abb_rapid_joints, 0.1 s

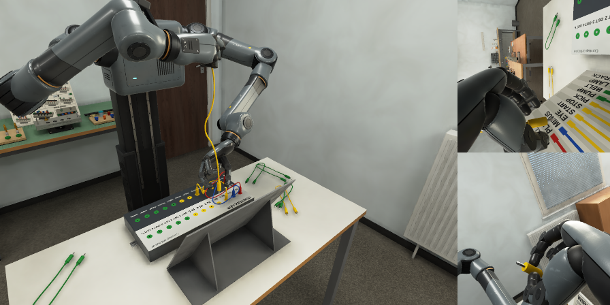R joints 50 55 -22 108 126 -62 24, 501 -15 652, -56 68 -46, 70 69 17, 1, tips 18 33 107, 25 56 109, 6 45 65, -13 42 58. L joints 59 55 -93 110 43 -5 -39, 534 -12 276, 66 -31 -68, 44 90 1, 36, tips 17 -20 123, 26 -73 124, 6 -73 125, -13 -40 67. Torso joints 900. Base. Camera 1104 -448 763, -68 57 -46, 63 77 2
T_ROB_R: MoveAbsJ [50.0,54.7,-21.9,107.5,126.4,-62.0,24.3], vmax, fine, tool0;
T_ROB_R: g_MoveTo 0.8;
T_ROB_R: Set_thumb [17.6,33.0,107.3];
T_ROB_R: Set_index [24.7,55.8,109.1];
T_ROB_R: Set_middle [5.6,44.9,64.7];
T_ROB_R: Set_ring [-13.5,42.4,58.0];
T_ROB_L: MoveAbsJ [58.9,55.4,-92.9,109.8,42.9,-5.4,-38.8], vmax, fine, tool0;
T_ROB_L: g_MoveTo 36.2;
T_ROB_L: Set_thumb [16.7,-20.5,123.3];
T_ROB_L: Set_index [25.9,-73.3,124.3];
T_ROB_L: Set_middle [5.6,-73.0,124.7];
T_ROB_L: Set_ring [-13.1,-40.3,66.7];
Set_torso [899.9];
Set_base [0.0,0.0,0.0];

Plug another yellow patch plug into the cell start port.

T_ROB_R: g_MoveTo 0.0;
T_ROB_R: Set_thumb [18.6,36.2,106.2];
T_ROB_R: Set_index [24.7,52.5,107.5];
T_ROB_R: Set_middle [5.6,45.0,64.6];
T_ROB_R: Set_ring [-13.4,42.4,57.9];
T_ROB_L: MoveAbsJ [59.5,55.9,-93.3,110.1,43.2,-5.1,-38.8], vmax, fine, tool0;
T_ROB_L: g_MoveTo 32.8;
T_ROB_L: Set_thumb [16.7,-23.5,123.4];
T_ROB_L: Set_index [25.9,-71.3,124.3];
T_ROB_L: Set_middle [5.6,-70.0,124.7];
T_ROB_L: Set_ring [-13.1,-40.3,66.8];
